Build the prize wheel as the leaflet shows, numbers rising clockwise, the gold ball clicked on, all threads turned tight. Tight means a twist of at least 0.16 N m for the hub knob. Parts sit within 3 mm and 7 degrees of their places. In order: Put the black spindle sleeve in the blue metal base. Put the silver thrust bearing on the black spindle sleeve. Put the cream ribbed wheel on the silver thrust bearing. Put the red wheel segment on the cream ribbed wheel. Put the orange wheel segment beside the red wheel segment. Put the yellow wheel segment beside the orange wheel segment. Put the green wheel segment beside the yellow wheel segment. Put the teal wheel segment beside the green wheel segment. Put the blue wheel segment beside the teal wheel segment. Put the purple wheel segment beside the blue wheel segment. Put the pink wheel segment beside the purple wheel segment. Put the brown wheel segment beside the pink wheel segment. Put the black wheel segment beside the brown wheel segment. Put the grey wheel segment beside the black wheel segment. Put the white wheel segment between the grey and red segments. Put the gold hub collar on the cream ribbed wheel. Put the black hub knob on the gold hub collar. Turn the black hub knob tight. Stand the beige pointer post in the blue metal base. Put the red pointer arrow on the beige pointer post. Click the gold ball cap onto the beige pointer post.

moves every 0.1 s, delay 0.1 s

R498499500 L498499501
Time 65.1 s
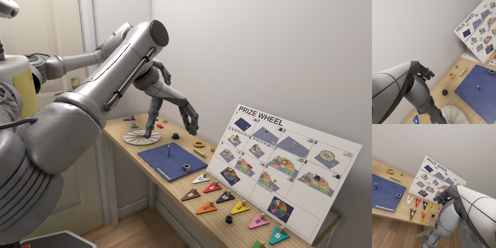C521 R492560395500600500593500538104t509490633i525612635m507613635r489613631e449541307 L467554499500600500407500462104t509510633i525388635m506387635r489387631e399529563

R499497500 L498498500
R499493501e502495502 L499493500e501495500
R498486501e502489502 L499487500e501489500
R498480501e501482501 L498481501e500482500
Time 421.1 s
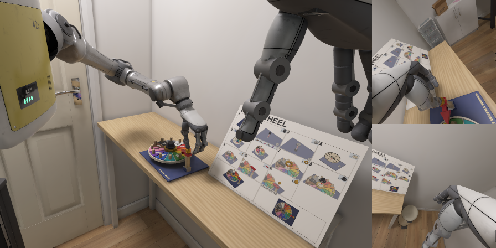C521 R532517307500600500598500517104t509490633i525612635m507613635r489613631e473499231 L510597442500600502425498566027t515471635i525429635m507428635r489457571e425544513

hold
L498512501t501496500
L498506501
L499502501
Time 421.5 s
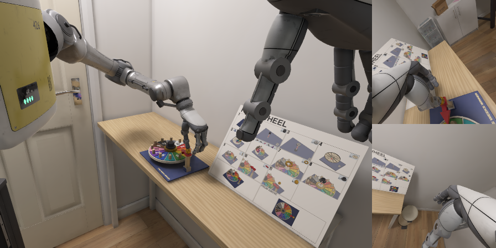C521 R532517308500600500598500517104t509490633i525612635m507613635r489613631e473499231 L510597442499600502425498566026t515471634i525429635m507428635r489457571e425544514

L499499500
L498497500
L497494500
L494495503t500501500
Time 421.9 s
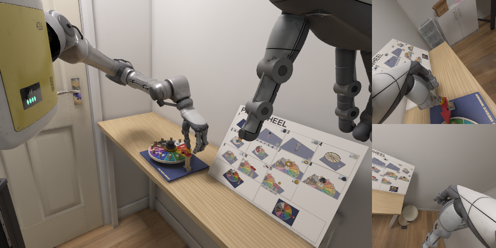C521 R533517308500600500598500517104t509490633i525612635m507613635r489613631e472499231 L511596442499600501425499566023t516467634i525429635m507428635r489457571e424543514

L491498506t500502500
L489504508t500503500
L491509508
L494513505
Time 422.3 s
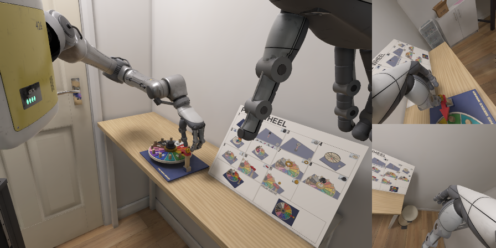C521 R532517308500600500598500517104t509490633i525612635m507613635r489613631e472498231 L507596445500600500425500566025t515470634i525429635m507428635r489457571e420541516

L498513501t500497500i500502500m500501500
L499509500t501494500i500505500m500505500
Li500505500
Lt501495500i500505500m500505500
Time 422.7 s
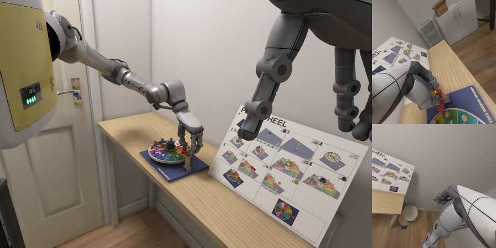C521 R533517308500600500598500517104t509490633i525612635m507613635r489613631e472499231 L507600445500600500425500566019t516466634i525432636m507431635r489457571e419543515

Lt501495500i500505500m500505500
Lt500500499i500506500m500505500
Lt500496498i500502499m500501499
Lt501489497i499503498m499503498r500500498
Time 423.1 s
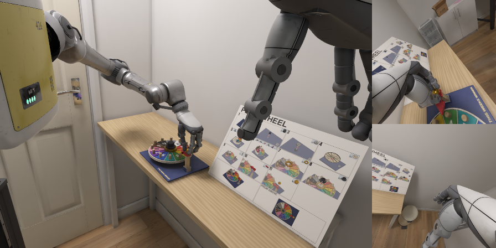C521 R532517308500600500598500517104t509490633i525612635m507613635r489613631e472498231 L507600445500600500425500566014t516466635i526437636m507435636r489457571e419543515

Lt502483495i499504498m499504497r500500497
Lt502484495i499506498m499506497r500500497
Lt501486496i499507498r500500497
Lt501487496m500507497r500500497
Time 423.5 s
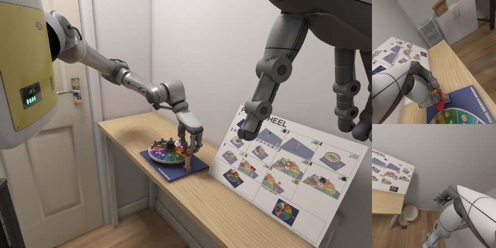C521 R533517308500600500598500517104t509490633i525612635m507613635r489613631e472499231 L507600445500600500425500566011t516462634i526435635m506434635r489457568e419543515

Lt501487496r500500497
L499497500t501487496r500500497
L499495500t501487496r500499497
Lt501487496r500499497
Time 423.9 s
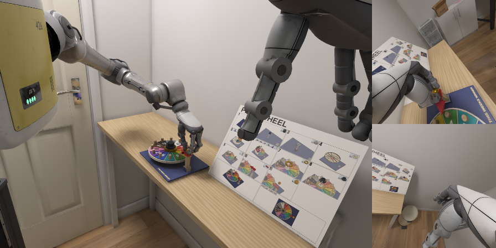C521 R533517308500600500598500517104t509490633i525612635m507613635r489613631e472499231 L507600445500600500425500566011t516463634i526435635m507434635r489457564e419543515

Lt501487496
Lt501487496r500499498
Lt501487496
Lt500487496r500499499
Lt500487496r500498499
Lt500487496
Lt500487496i498507497
L499498500t500487496
